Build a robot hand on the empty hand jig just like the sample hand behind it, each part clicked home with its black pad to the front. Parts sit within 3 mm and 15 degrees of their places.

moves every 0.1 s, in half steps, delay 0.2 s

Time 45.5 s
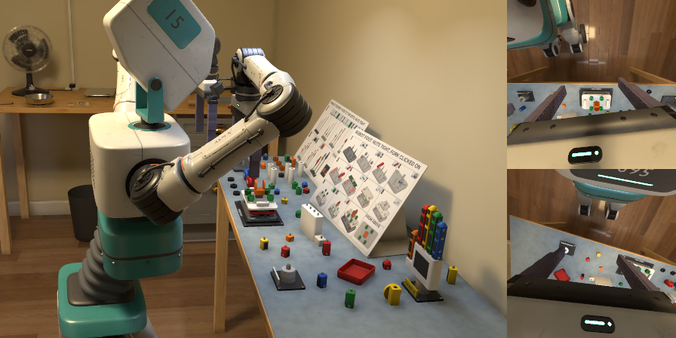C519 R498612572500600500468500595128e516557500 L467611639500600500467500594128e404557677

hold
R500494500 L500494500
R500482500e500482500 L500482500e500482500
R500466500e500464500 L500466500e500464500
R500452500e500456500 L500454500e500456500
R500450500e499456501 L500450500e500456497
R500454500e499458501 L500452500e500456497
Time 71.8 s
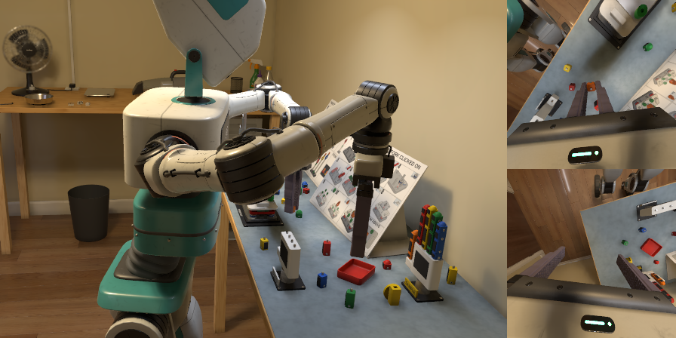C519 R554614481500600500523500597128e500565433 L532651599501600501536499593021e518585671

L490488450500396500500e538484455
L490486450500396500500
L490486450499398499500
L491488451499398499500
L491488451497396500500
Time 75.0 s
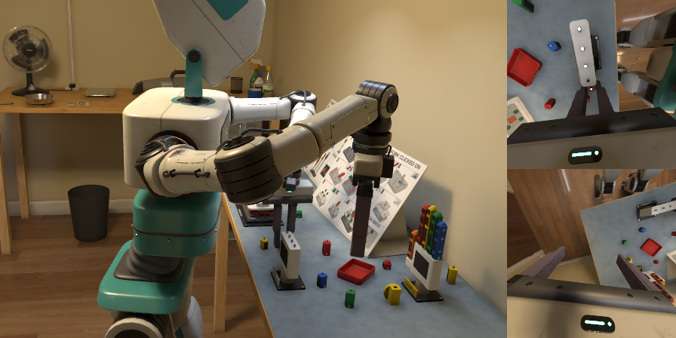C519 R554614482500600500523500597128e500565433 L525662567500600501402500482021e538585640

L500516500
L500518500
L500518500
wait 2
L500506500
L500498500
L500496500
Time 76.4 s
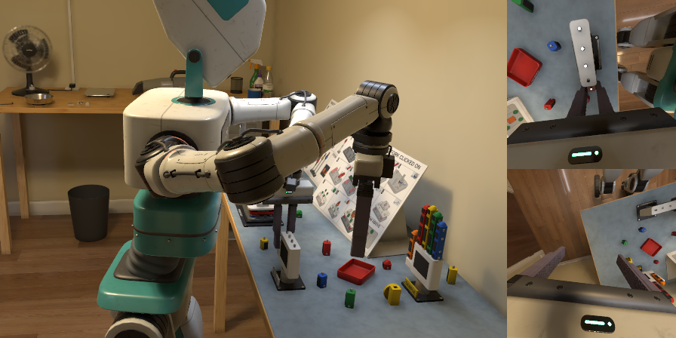C519 R554614482500600500523500597128e500565433 L525663567500600500402500482021e538585640

hold
hold
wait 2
L500476500
L500448503e496464501
L501424510500496500500
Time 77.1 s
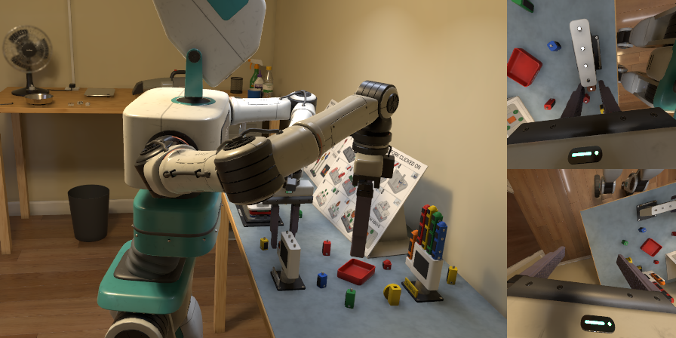C519 R554614482500600500523500597128e500565433 L525662567500600501402500482036e538584640

L506414524500488500500
L514444566500468500500
L521482604501450501500
L525506623501440501500
L525514626501438501500
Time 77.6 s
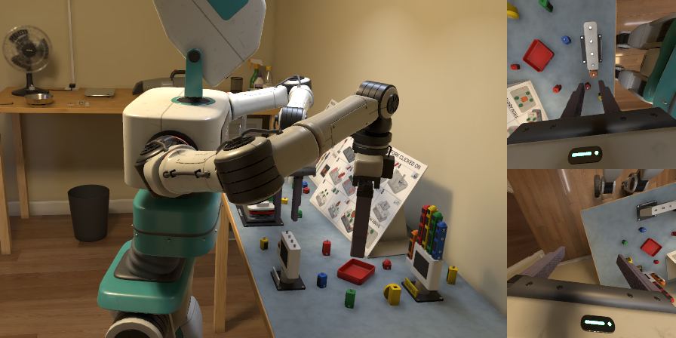C519 R554614481500600500523500597128e500565433 L527645577500600500406500465036e530576655

L525516626501440501500e403518604
L526516625501440499500e396516591
L526516625501440499500e397522574
L525516626503440500500e401524560
L527516626503440500500e408520545
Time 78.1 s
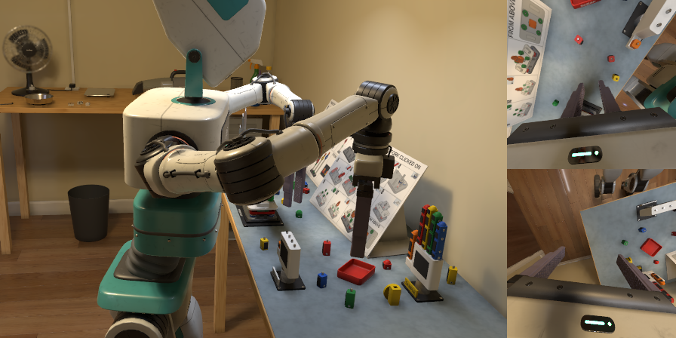C519 R554614482500600500523500597128e500565433 L535648611500600499440499420036e503582682

L527516626503438500500
L526514625503438500500
L526514625503440500500
L527516626501440499500
L527516626501440499500
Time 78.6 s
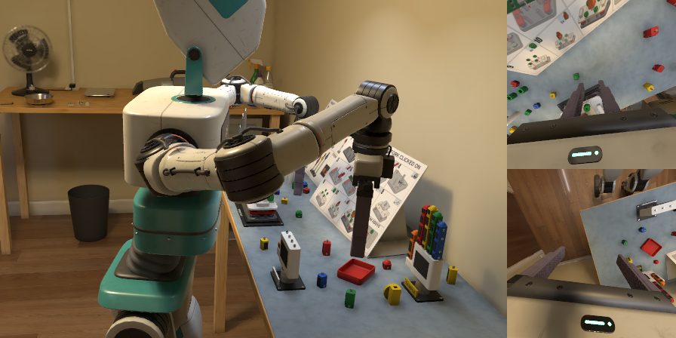C519 R554614482500600500523500597128e500564432 L542652645499600499494499400036e481586691

L527514626503440500500
L528514623503440500500
L528516623501442499500
L528516623501446499500
L525512612503460500500
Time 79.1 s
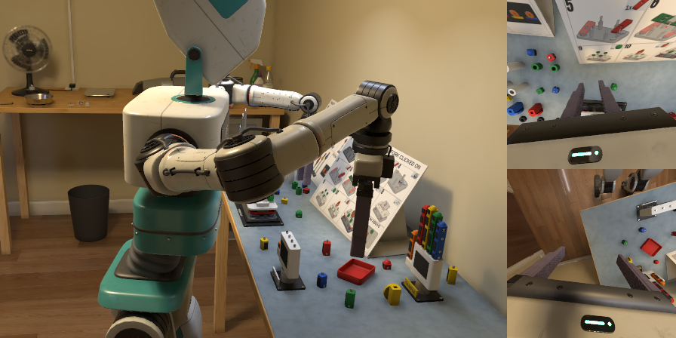C519 R554614482500600500523500597128e500564432 L549656679499600499549499413036e476587692

L522510593503478500500
L518508567504490499500
L513506545
L509504522
hold
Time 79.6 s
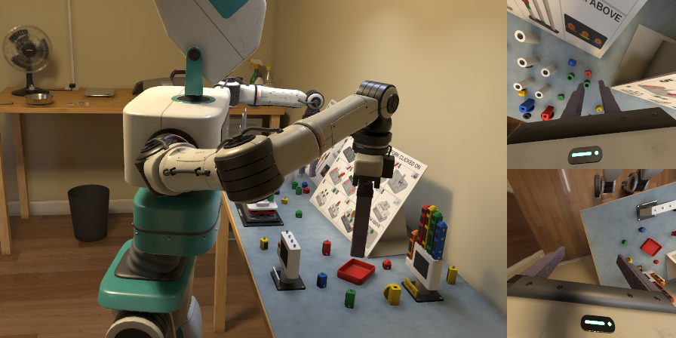C519 R554614482500600500523500597128e500564432 L554659704499600499571500429036e482587691

hold
L500500500
hold
hold
hold
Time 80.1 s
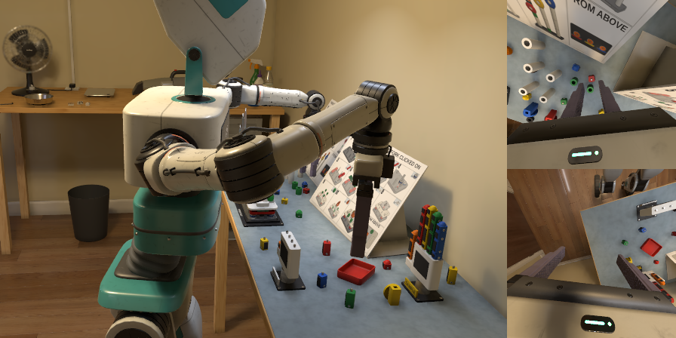C519 R554614482500600500523500597128e500564432 L555660706499600500570500429036e482588691

L500528500499500499500
L500552500
L500552500
L501538499
L500532500
L500532500
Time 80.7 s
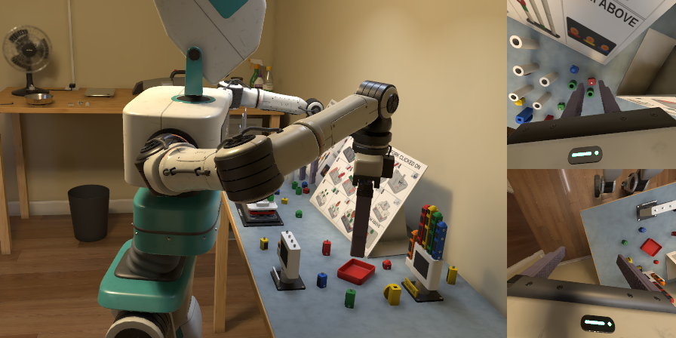C519 R554614482500600500523500597128e500564433 L555669706500600499570500429036e483589691

L501530501
L500526500
L500514500
hold
hold
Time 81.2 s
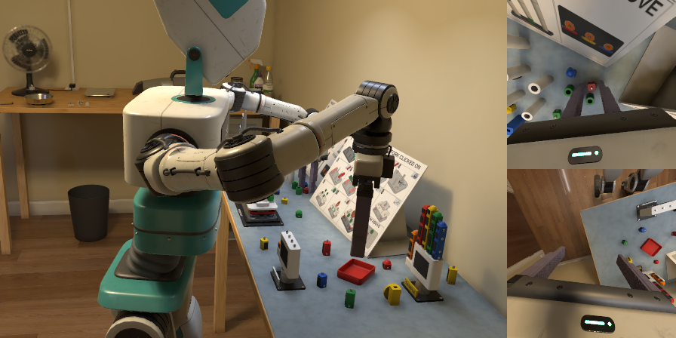C519 R554614482500600500523500597128e500564432 L555677706500600499570500429036e484590690

L500500500500500500464
hold
hold
hold
hold
hold
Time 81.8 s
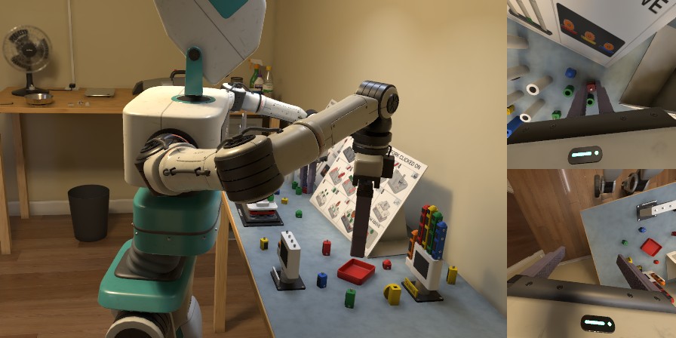C519 R554614482500600500523500597128e500564432 L555677706500600499570500429021e484590690

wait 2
L500474500
L501446499
L500420497
L498406491500504500500
L492414459500520500500
L486434421500536503500
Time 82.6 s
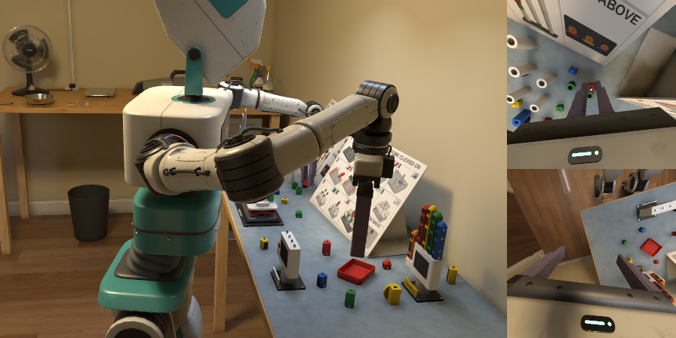C519 R554614482500600500523500597128e500564433 L555664706501600500570499429021e481588691

L480462394500548503500
L478482380499556501500
L475492374499558501500
L476492371497558503500
L476492371497558503500
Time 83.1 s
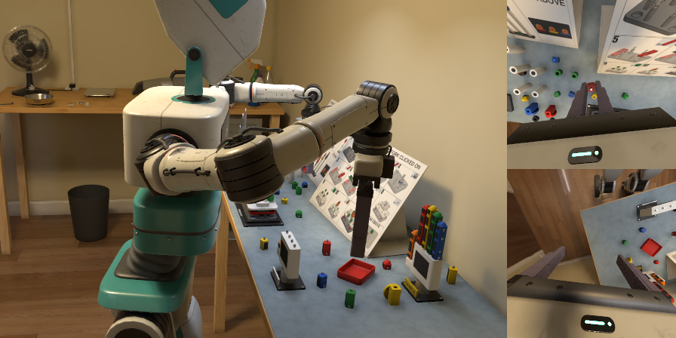C519 R554614482500600500523500597128e500564433 L550650681501600501537501407021e476587692

L476492371497558503500
Re500500500 L476494371497558503500e540494491
L477494370497558500500e553492487
L478492371497558500500e562492482
L477492373499558501500
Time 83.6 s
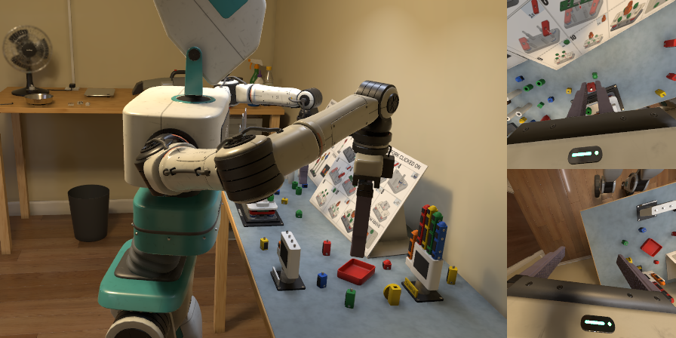C519 R554614482500600500523500597128e500564433 L544648647500600501483501401021e485586690

L477492373499558501500
L476492371497556503500
L475492374497556503500
L475492374499558501500e602488425
L477492373497558500500e597480413
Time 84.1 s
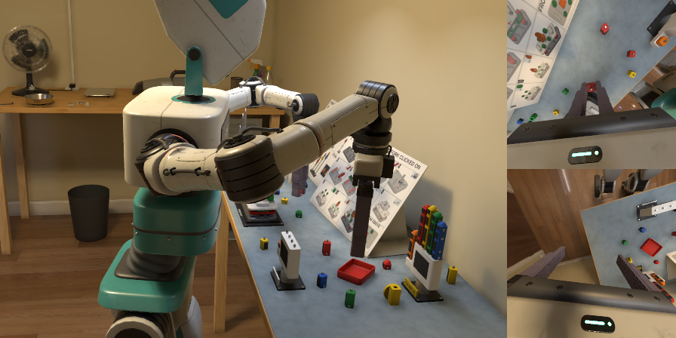C519 R554614482500600500523500597128e500564433 L537645612500600501435500424021e510584678

L478490374497556500500e590482400
L477490376499554501500
L478490377499550501500
L480492389497536500500
L484494404497520500500
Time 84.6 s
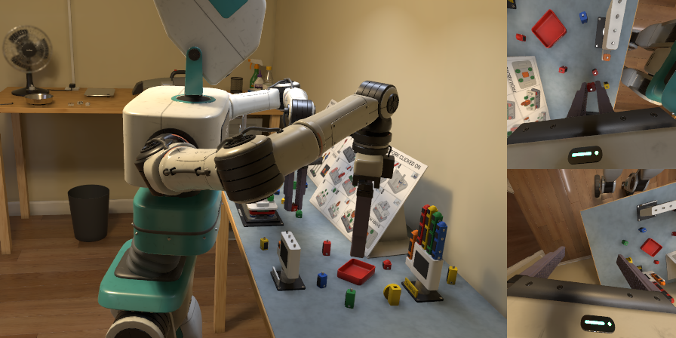C519 R554614482500600500523500597128e500564433 L530643578499600501405500468021e534580649

L488496430497508500500
L492496456
L497498479
hold
hold
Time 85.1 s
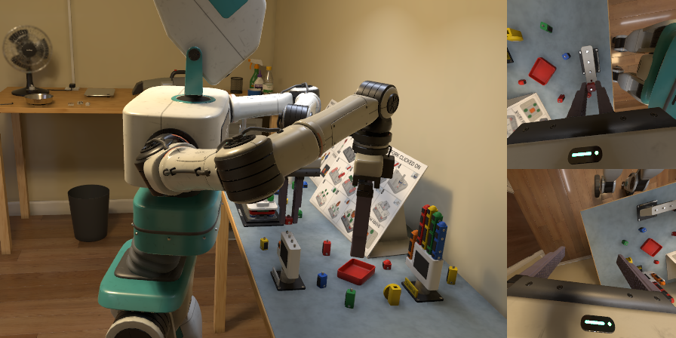C519 R554614481500600500523500597128e500564433 L527641558499600500402499482021e540579632

hold
hold
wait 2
L500512500501502499500
L500522500
L500522500
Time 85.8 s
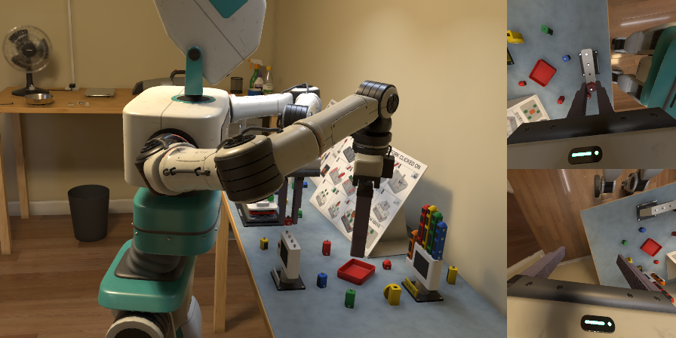C519 R554614482500600500523500597128e500564432 L527642558499600500402499482021e540579632

L500520500
L500518500
L500516500
hold
L500504500
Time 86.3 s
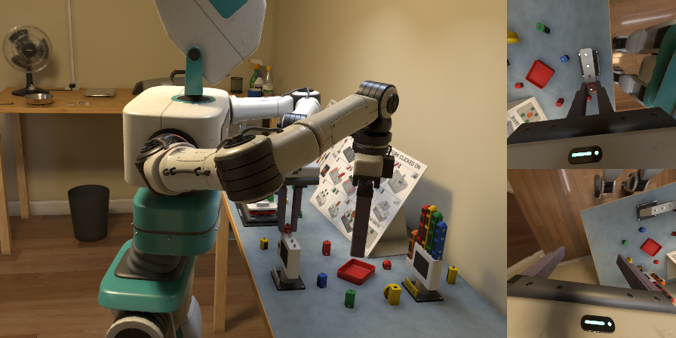C519 R554614482500600500523500597128e500564432 L527648558500600501402500482021e540582632

hold
hold
L500510500
L500516500
L500518500
L501518499
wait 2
L501508499
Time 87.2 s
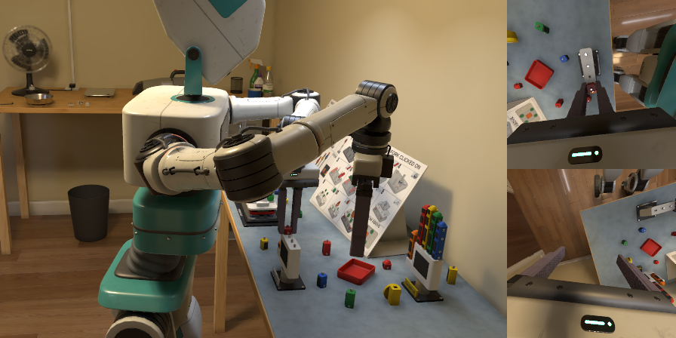C519 R554614482500600500523500597128e500564432 L527648558500600501402500482021e540582632

L500498500
L501496499499500499500
L501494499
hold
hold
hold
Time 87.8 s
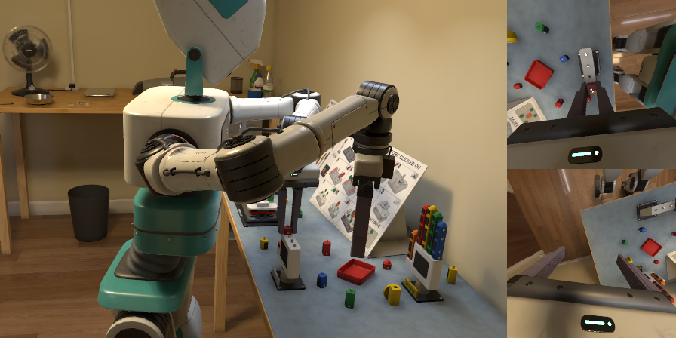C519 R554614482500600500523500597128e500564432 L527648558500600501402500482021e540583632

L501498499499500499515
L501500499
hold
hold
hold
hold
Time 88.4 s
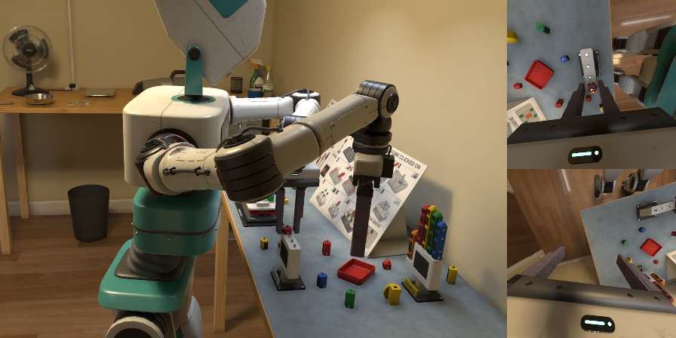C519 R554614482500600500523500597128e500564432 L527648558500600500402500482036e540583632

hold
hold
L499476501
L500448503
L499426514500504500500
L500420533500508500500
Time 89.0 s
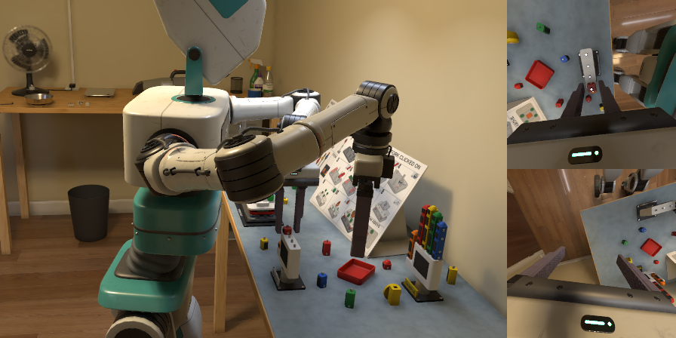C519 R554614482500600500523500597128e500564432 L527644558500600500402500482036e540580632

L498450572501516501500
L497488610501524501500
L496510627500528500500e441520626
L496516630500530500500
L495518629501530501500
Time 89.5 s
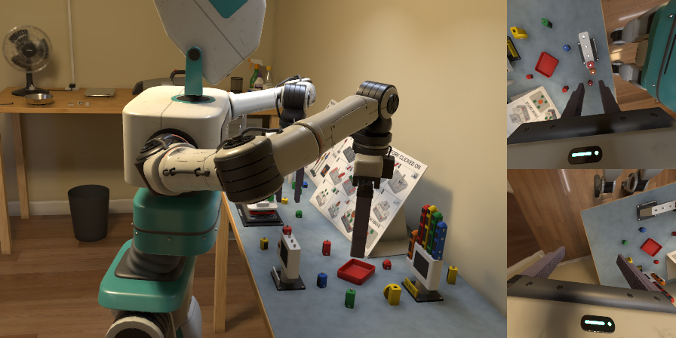C519 R554614481500600500523500597128e500564432 L527632577501600500400501497036e531577655

L495518629504530502500
L495516629503528500500
L496516627501528501500
L496518630503530500500
L498518629503530500500
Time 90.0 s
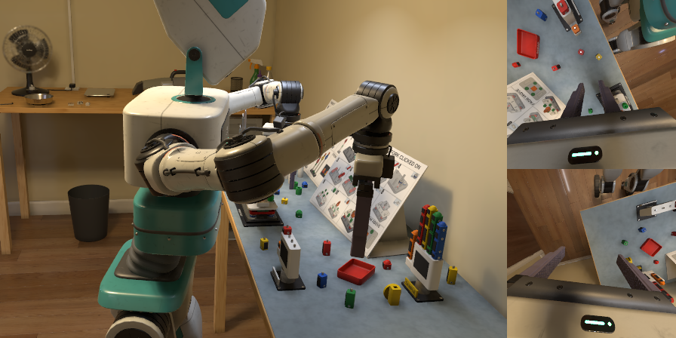C519 R554614482500600500523500597128e500564432 L526636612501600499403501524036e500585685

L498516629503528500500
L498516629503528500500
L496516630503530500500
L496518630503530500500e409498501
L498518629503528500500e427502496
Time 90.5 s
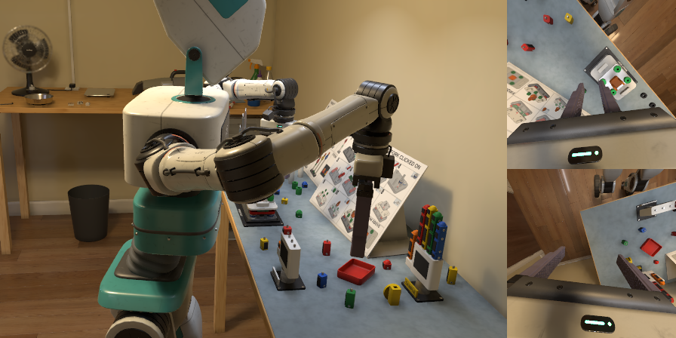C519 R554614482500600500523500597128e500564432 L525640646501600499413501550036e464585693

L499516630501528499500e445500493
L497516632503528500500e459498494
L496518630503528500500e475500496
L496518630503528500500
L498520629503524500500
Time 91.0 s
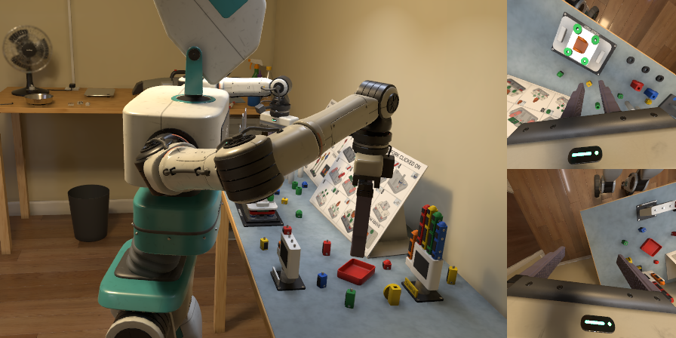C519 R554614482500600500523500597128e500564432 L524645681500600499430501571036e449585692

L499538619503514500500
L500558602503506500500
L500576562
L500586524
L501572507
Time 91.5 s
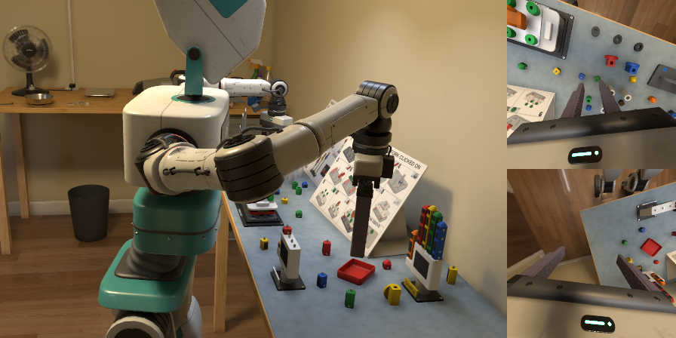C519 R554614482500600500523500597128e500564432 L524655712500600499441501581036e452584692

L501548501e504508502
L500524500
hold
L500500500
hold
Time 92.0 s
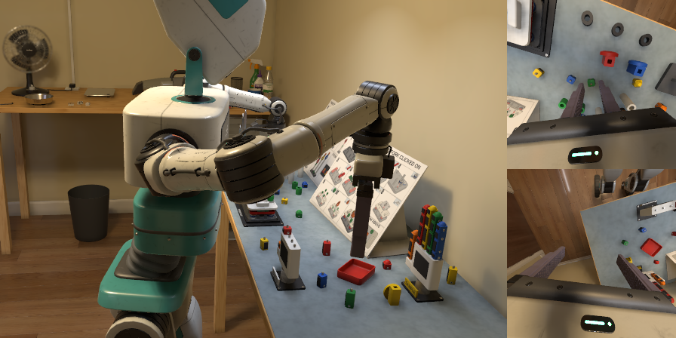C519 R554614482500600500523500597128e500564433 L524669713500600500441500581036e453585692

hold
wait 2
L500510500
L500520500
L501524501
L501524501
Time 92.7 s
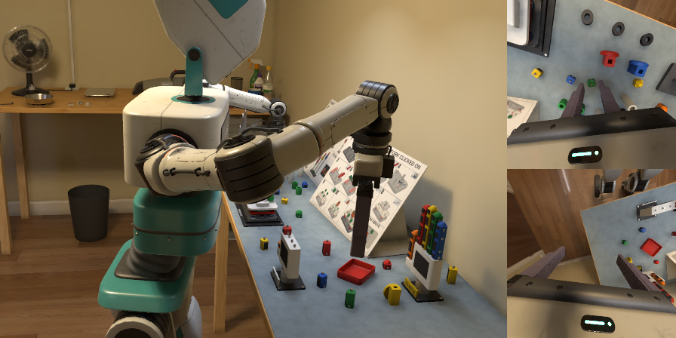C519 R554614482500600500523500597128e500564433 L524671713500600500441500581036e454585692

L500524500
L500524500
L500516500
hold
hold
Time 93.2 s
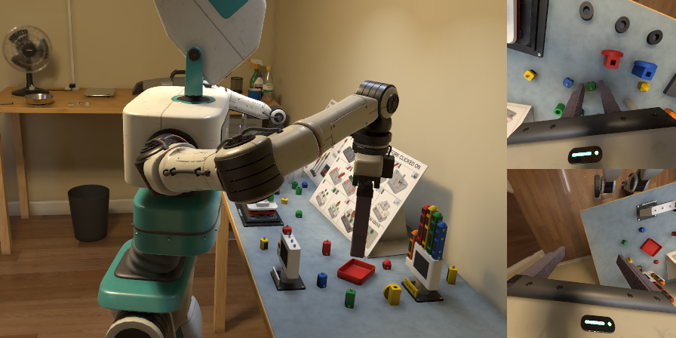C519 R554614482500600500523500597128e500564433 L524677713500600500441500581036e456585693

L500498500500502500464
hold
hold
hold
hold
hold
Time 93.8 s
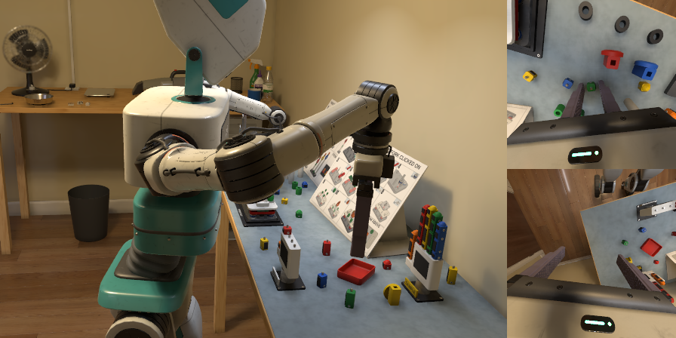C519 R554614482500600500523500597128e500564433 L524677713500600500442500581026e456585693

hold
hold
L500474500
L500446500
L499418499
L500400494500498500500
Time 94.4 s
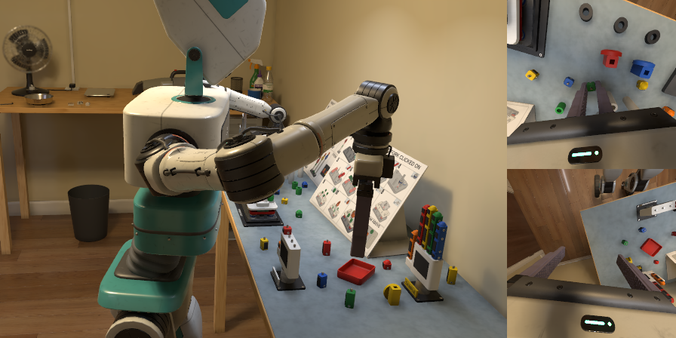C519 R554614482500600500523500597128e500564433 L524671713500600500442500582021e454585692

L501396472499494501500e485502498
L503408441499488501500e490506498
L504440405499480501500e490502498
L504474378499474501500e497502500
L506488366499472501500
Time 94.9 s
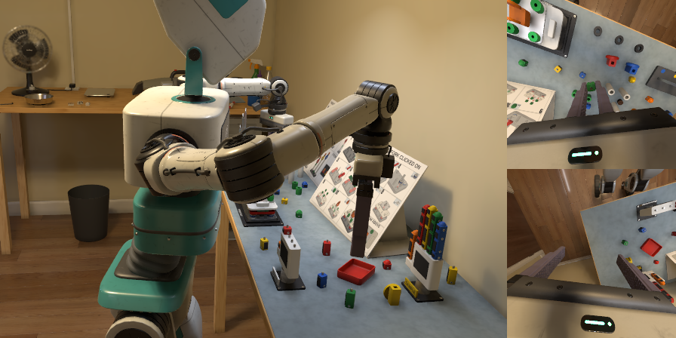C519 R554614482500600500523500597128e500564433 L524647701501600501435500576021e449585692

L506490363497472500500
L504492364496472501500
L504492364496472501500
L506492363497472500500
L506492363499472501500
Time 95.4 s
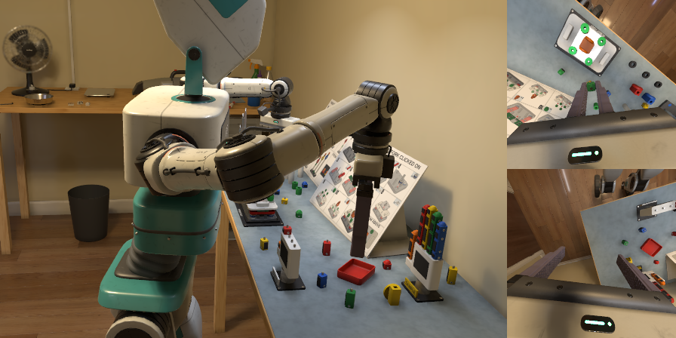C519 R554614482500600500523500597128e500564432 L525644665501600501417500556021e456585693

L504492361497472503500
L504494364496472501500
Re501500501 L503494363497472500500e630502474
L503494363497472500500
L506492363497472500500
